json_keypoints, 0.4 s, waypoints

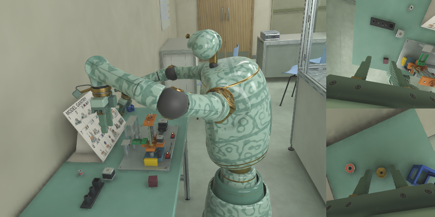R 728 -399 16, 40 -8 -91, -17 -99 1, 47. L 503 386 297, 1 0 -100, 0 -100 0, 46. Base. Camera 142 1220 704, 17 -91 -37, -99 -15 -8
{"right": {"points": [679.7, -389.7, 125.6, 733.9, -366.0, 16.0, 722.5, -431.7, 16.4]}, "left": {"points": [502.8, 385.3, 417.1, 503.5, 352.8, 297.0, 503.4, 418.6, 297.3]}, "base": [0.0, 0.0, 0.000]}

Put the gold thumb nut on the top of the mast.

{"right": {"points": [679.9, -389.7, 125.3, 730.9, -384.8, 15.8, 726.0, -413.1, 16.0]}, "left": {"points": [502.8, 385.5, 417.0, 503.5, 353.0, 296.9, 503.4, 418.8, 297.1]}, "base": [0.0, -0.1, 0.000]}
